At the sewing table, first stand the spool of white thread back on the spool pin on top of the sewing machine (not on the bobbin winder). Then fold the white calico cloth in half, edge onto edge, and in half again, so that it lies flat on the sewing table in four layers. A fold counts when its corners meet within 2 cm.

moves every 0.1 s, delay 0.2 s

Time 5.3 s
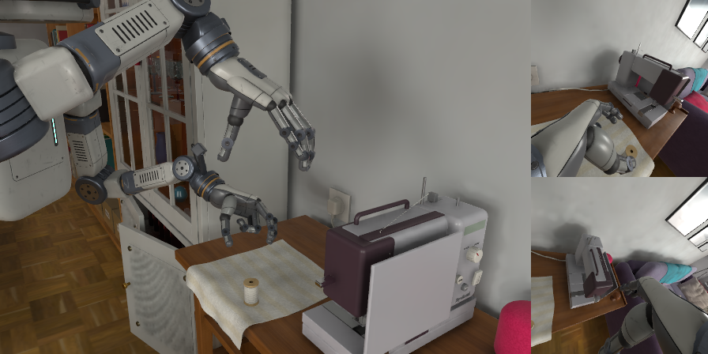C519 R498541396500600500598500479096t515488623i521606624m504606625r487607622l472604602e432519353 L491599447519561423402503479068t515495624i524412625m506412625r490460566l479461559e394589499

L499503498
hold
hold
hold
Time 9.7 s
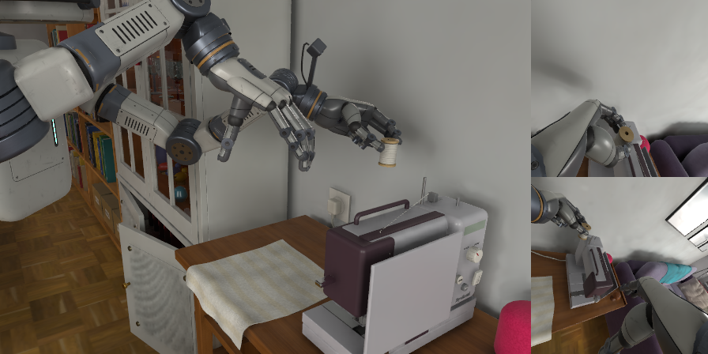C519 R498541396500600500598500479096t515488623i521606624m504606625r487607622l472604602e432519353 L555546434552550431421499439024t515474624i524435625m507435626r490458556l478458551e456558483

L522497489501494499500
L511500493
L503501497500499500500
hold
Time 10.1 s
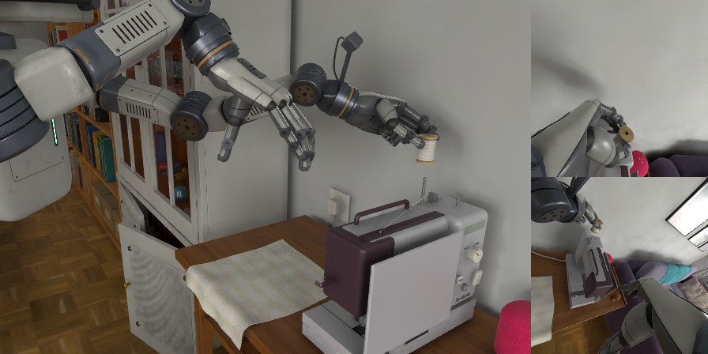C519 R498541396500600500598500479096t515488623i521606624m504606625r487607622l472604602e432519353 L567543429560550438428500430024t515474624i524435625m507435626r490458556l478458551e462542472

hold
hold
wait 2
L499506499501500499500
L499512499
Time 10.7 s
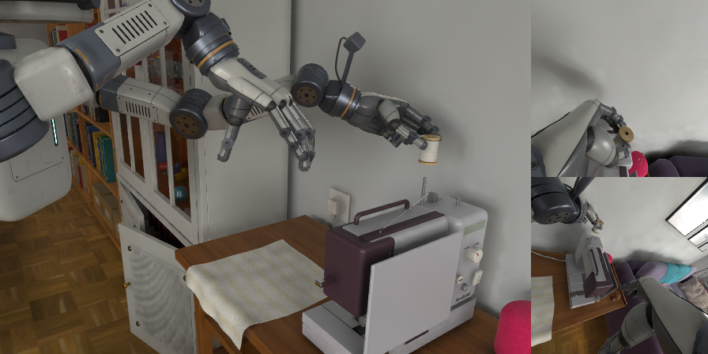C519 R498541396500600500598500479096t515488623i521606624m504606625r487607622l472604602e432519353 L567544429561550438429500430024t515474624i524435625m507435626r490458556l478458551e462541470

L499514500
L500513500
L500509500500500499500
L500508500
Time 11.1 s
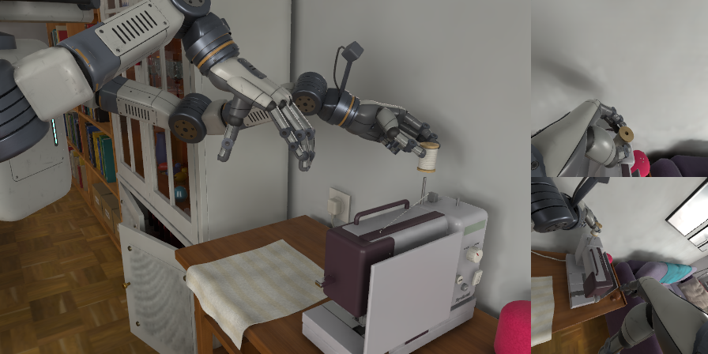C519 R498541396500600500598500479096t515488623i521606624m504606625r487607622l472604602e432519353 L567547429561550439429501430024t515474624i524435625m507435626r490458556l478458551e461543471

L500507501
L500506500
hold
hold
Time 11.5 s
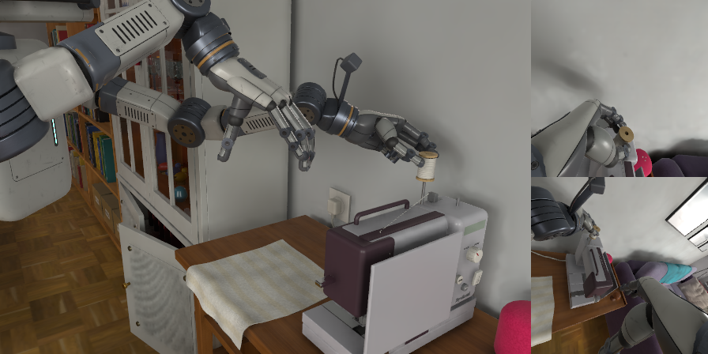C519 R498541396500600500598500479096t515488623i521606624m504606625r487607622l472604602e432519353 L567551429561550439429501430024t515474624i524435625m507435626r490458556l478458551e461545471

L500501500t503479494r500499500
hold
hold
hold
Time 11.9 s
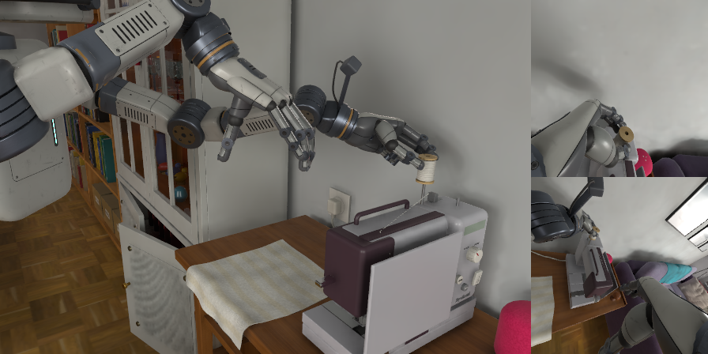C519 R498541396500600500598500479096t515488623i521606624m504606625r487607622l472604602e432519353 L567552429561550439429502430024t515474624i524435625m507435626r490458556l478458551e461546471

L500507500
L500515500
L500520500
L500519500
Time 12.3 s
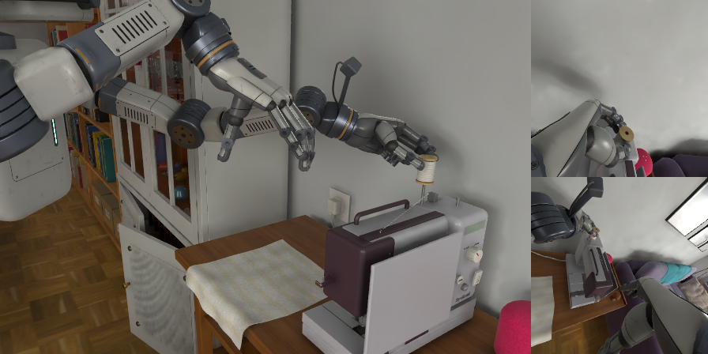C519 R498541396500600500598500479096t515488623i521606624m504606625r487607622l472604602e432519353 L567553429561550439429502430024t516474624i524435625m507436626r490457556l478458551e460546471

L500515500
L499511500
L500505500
hold
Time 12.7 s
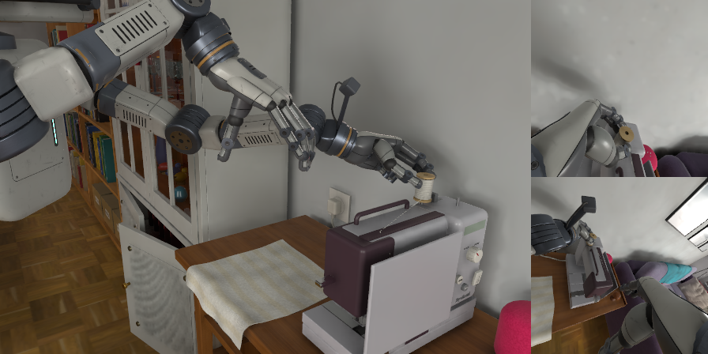C519 R498541396500600500598500479096t515488623i521606624m504606625r487607622l472604602e432519353 L567561429561550439429501430024t516474624i524435625m507436626r490457556l478458551e459549470

hold
Lt501479494
Rt500505501i500495501m500494500r500494500l500496502 Lt500484496i499508498m499509497
Rt500512501i500488501m500488500r500488500l500491505 Lt500494499i500503499m500503499
Rt500512501i500486501m500488500r500488500 Lt500501500i500499500m500499500
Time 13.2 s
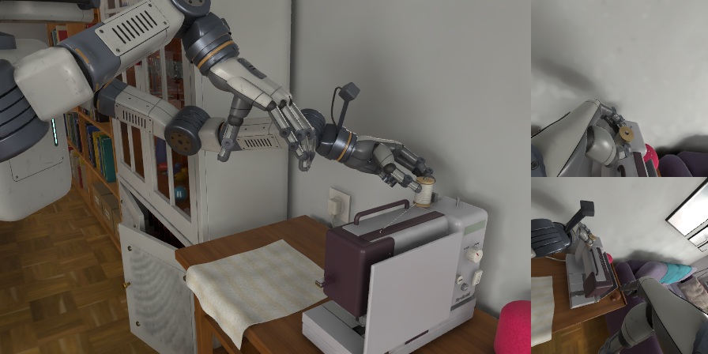C519 R498541396500600500598500479096t515488623i521605624m504606625r487606622l472604602e432519353 L567563429561550439429501430024t516474624i524435625m507436626r490457556l478458551e459549470

Rt500512500i500489500m500488500r500488500l501494503 L499500501t501503500i500497500m500497500
Rt500512500i500489500m500488500r500488500l501491503 Lt501504500i500495500m500495500
Rt500512500i500489500m500488500r500488500l501490502 Lt500516500i500483500m500481499r500501502l500501501
Rt500502500i500499500m500497500r500495500 Lt499520500i500478500m500477500r500502506l501502505
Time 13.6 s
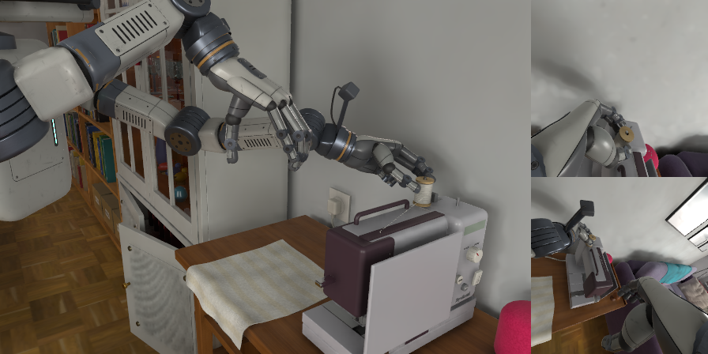C519 R498541396500600500598500479072t515503624i521589626m504591625r488591622l472595607e432519353 L567563429561550439429501430029t516477625i524432625m507433626r490457556l478458551e459549470

Rt500510500i500497500m500498500r500495500l500493500 Lr500501504l500501504
Rt500503500i500495500m500495500r500496500 Lm499492500r500501503l500501503
Rt500503500i500496500m500495500l500496500 Lt500502500r500500502l500500502
Rt500502500i500498500m500499500
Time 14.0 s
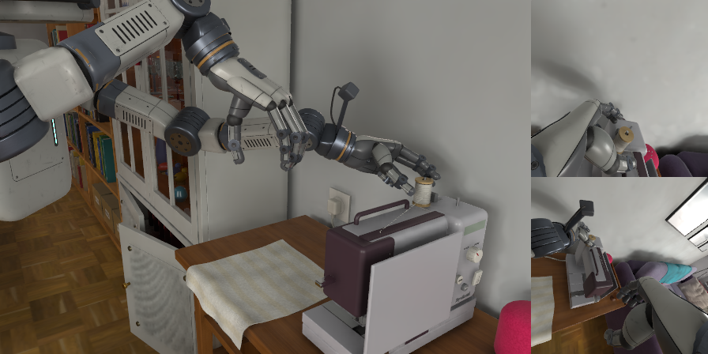C519 R498541396500600500598500479054t515514625i521582626m504583625r488581622l473583609e432519353 L567563429561550439429501430071t515496625i524410626m507410626r490459561l478460555e459550471

Rt501516498i500493499m500497499 Lr500500502l500500502
Rt500500499i500499500m500499500 Lr500500502
Rt500497500 Ll500500502
L500499500r500500502
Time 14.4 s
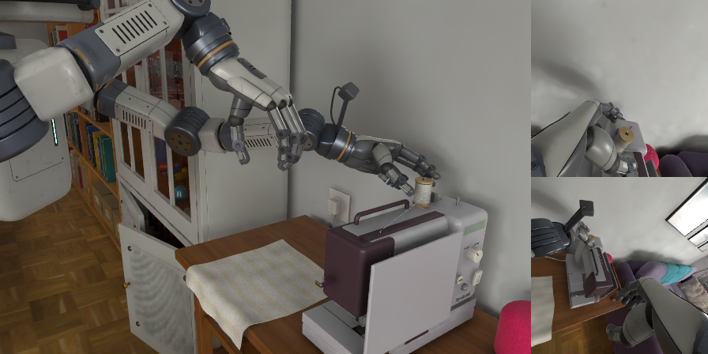C519 R498541396500600500598500479039t516523624i521575625m504578625r488579622l473580609e432519353 L567563429561550439429501430073t515497625i524410625m506409626r490459563l478460557e459550471

L499499501l501500501
L498497502
L494493507r500501501l501501501
L489488511
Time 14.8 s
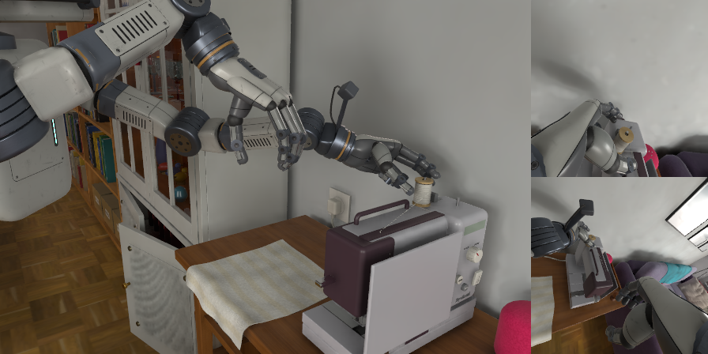C519 R498541396500600500598500479047t515516624i521578626m504578625r488579622l473580609e432519353 L567562429561550439429501430073t515497625i524410625m506409626r490459565l478460559e459550471

L484484514
L480484517501500501500e495513524
L474492523504501503500
L467501527506502506500
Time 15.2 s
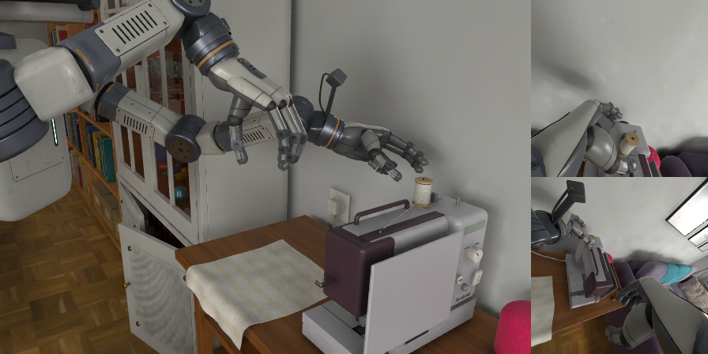C519 R498541396500600500598500479047t515516624i521578626m504578625r488579622l473580609e432519353 L561557435562550439429501430073t515497625i524410625m506409626r490460566l479461560e457555477

L463509529508503507500
L462514530509503508500
L461517532510503509500e482512536
L461518531510503509500e482509536
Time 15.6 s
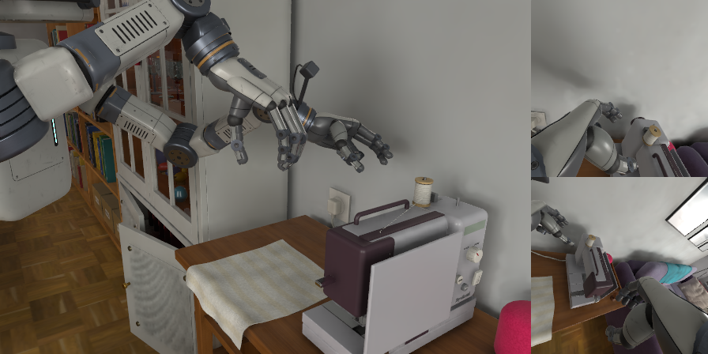C519 R498541396500600500598500479047t515516624i521578626m504578625r488579622l473580609e432519353 L547558447556560443427503432073t515497625i524410625m506409626r490460566l479461560e453562490

L461520528511503509500e481507533
L460522527511503509500e479506531
L460525524512503510500e479504528
L461528521512503511500e480502525
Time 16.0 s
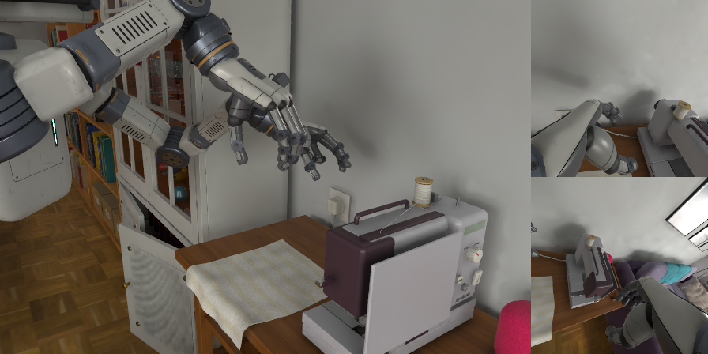C519 R498541396500600500598500479047t515516624i521578626m504578625r488579622l473580609e432519353 L529567460546575452424504435073t515497625i524410625m506409626r490460566l479461560e445567505

L462531517512503511500
L462534514513503511500
L464536510514503512500
L464538508514503512500
